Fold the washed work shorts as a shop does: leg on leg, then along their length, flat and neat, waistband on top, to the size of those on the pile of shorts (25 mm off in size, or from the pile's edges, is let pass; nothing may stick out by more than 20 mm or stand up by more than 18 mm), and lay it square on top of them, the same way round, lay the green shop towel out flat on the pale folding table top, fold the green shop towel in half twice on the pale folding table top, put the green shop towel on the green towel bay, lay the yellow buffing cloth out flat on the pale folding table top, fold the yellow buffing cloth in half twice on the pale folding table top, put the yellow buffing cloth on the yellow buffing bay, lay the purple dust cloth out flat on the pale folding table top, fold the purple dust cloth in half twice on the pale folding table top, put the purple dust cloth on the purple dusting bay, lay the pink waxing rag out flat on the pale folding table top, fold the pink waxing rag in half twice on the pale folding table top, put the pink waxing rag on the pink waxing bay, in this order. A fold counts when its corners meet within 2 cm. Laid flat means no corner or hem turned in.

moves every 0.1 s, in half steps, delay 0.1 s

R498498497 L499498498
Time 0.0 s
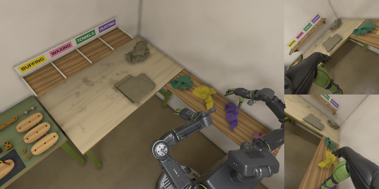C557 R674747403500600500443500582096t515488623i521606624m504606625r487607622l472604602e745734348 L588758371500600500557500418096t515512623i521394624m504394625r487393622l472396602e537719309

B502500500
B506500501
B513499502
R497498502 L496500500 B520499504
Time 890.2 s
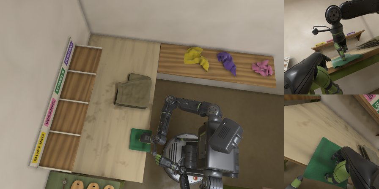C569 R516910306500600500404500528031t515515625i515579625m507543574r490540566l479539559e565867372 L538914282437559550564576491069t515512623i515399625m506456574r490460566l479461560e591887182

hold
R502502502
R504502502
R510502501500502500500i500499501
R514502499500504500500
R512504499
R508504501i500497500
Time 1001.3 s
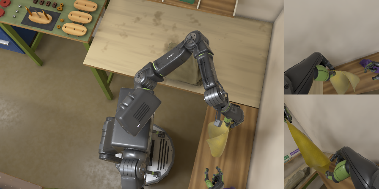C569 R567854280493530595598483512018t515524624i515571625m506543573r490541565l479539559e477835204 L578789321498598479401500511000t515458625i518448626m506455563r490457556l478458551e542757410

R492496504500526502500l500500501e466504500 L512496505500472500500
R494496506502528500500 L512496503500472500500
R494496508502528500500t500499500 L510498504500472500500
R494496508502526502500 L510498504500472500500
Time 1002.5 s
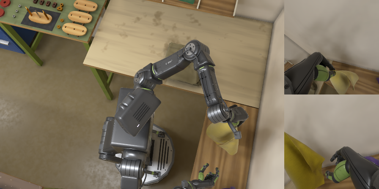C569 R566853282547526584588487455020t515522624i515572625m506543574r490540566l479539560e467833203 L585788321510598482413500451000t515458625i518448626m506455563r490457556l478458551e541750392

R499498518500522502500 L500498498500472500500
R499498518500524502500 L500498498500472500500
R497498520502524502500 L502498498500472500500e494494462
R495498522502524502500 L500498496500472500500
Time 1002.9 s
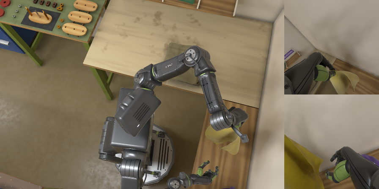C569 R567853285560526575579488440020t515522624i515572625m506543574r490540566l479539560e470840206 L586788320513598485425500434000t515458625i518448626m506455563r490457556l478458551e540749385

R497498520502522502500 L498496496500472498500
R497496520502520500500 L496498496500474500500e488494462
R499496520502520500500 L496498498500476500500e482488465
R499498516500516500500 L496498498500482500500
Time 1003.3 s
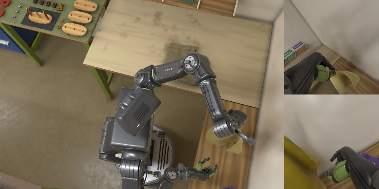C569 R567853289573526563567490427020t515522624i515572625m506543574r490540566l479539560e474855216 L586788319516598488442500419000t515458625i518448626m506455563r490457556l478458551e537747375

R499498512500512500500 L496498498500488500500
R498500508 L498500500500492500500
hold
hold
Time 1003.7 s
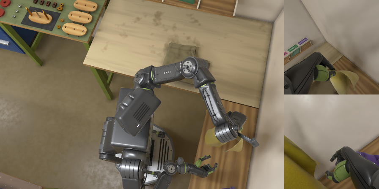C569 R567853291577526558562491422020t515522624i515572625m506543574r490540566l479539560e475859220 L586788318517598490449500414000t515458625i518448626m506455563r490457556l478458551e537747373

hold
hold
hold
hold
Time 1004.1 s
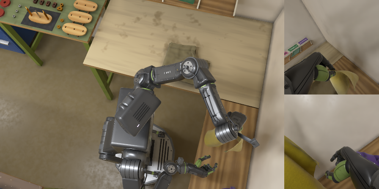C569 R567853291577526558562491422020t515522624i515572625m506543574r490540566l479539560e475859220 L586788318517598490449500414000t515458625i518448626m506455563r490457556l478458551e537747373

hold
hold
hold
hold
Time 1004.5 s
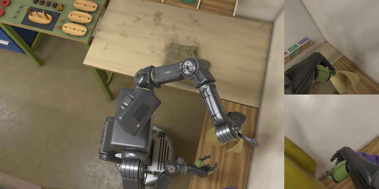C569 R567853291577526558562491422020t515522624i515572625m506543574r490540566l479539560e475859220 L586788318517598490449500414000t515458625i518448626m506455563r490457556l478458551e537747373

hold
hold
hold
hold
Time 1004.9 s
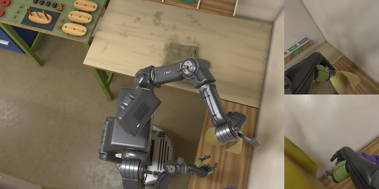C569 R567853291577526558562491422020t515522624i515572625m506543574r490540566l479539560e475858220 L586788318517598490449500414000t515458625i518448626m506455563r490457556l478458551e537747373

hold
hold
hold
hold
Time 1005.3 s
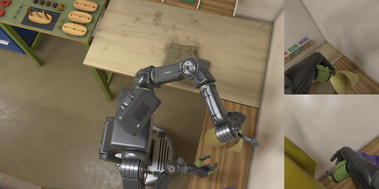C569 R567853291577526558562491422020t515522624i515572625m506543574r490540566l479539560e475858220 L586788318517598490449500414000t515458625i518448626m506455563r490457556l478458551e537747373

hold
hold
hold
hold
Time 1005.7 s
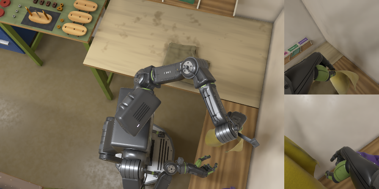C569 R567853291577526558562491422020t515522624i515572625m506543574r490540566l479539560e475858220 L586788318517598490449500414000t515458625i518448626m506455563r490457556l478458551e537747373

hold
hold
hold
hold
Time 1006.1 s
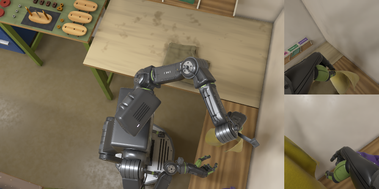C569 R567853291577526558562491422020t515522624i515572625m506543574r490540566l479539560e475858220 L586788318517598490449500414000t515458625i518448626m506455563r490457556l478458551e537747373

hold
hold
hold
hold
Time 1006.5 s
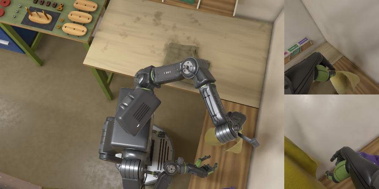C569 R567853291577526558562491422020t515522624i515572625m506543574r490540566l479539560e475859220 L586788318517598490449500414000t515458625i518448626m506455563r490457556l478458551e537747373

hold
hold
hold
hold
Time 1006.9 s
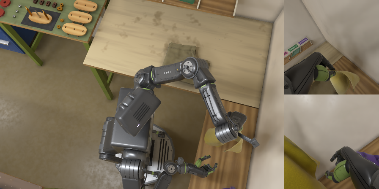C569 R567853291577526558562491422020t515522624i515572625m506543574r490540566l479539560e475859220 L586788318517598490449500414000t515458625i518448626m506455563r490457556l478458551e537747373

hold
hold
hold
hold
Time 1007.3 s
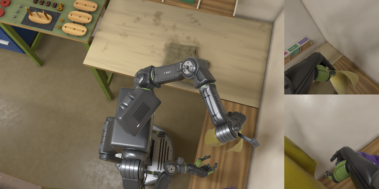C569 R567853291577526558562491422020t515522624i515572625m506543574r490540566l479539560e475859220 L586788318517598490449500414000t515458625i518448626m506455563r490457556l478458551e537747373

hold
hold
hold
hold
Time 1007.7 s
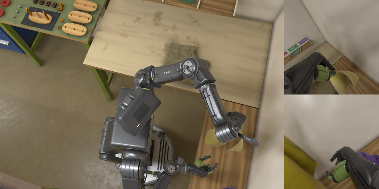C569 R567853291577526558562491422020t515522624i515572625m506543574r490540566l479539560e475858220 L586788318517598490449500414000t515458625i518448626m506455563r490457556l478458551e537747373

hold
hold
hold
hold
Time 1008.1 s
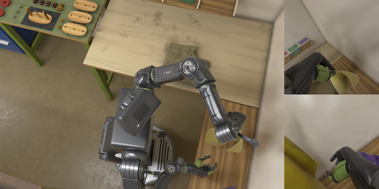C569 R567853291577526558562491422020t515522624i515572625m506543574r490540566l479539560e475858220 L586788318517598490449500414000t515458625i518448626m506455563r490457556l478458551e537747373

hold
hold
hold
hold
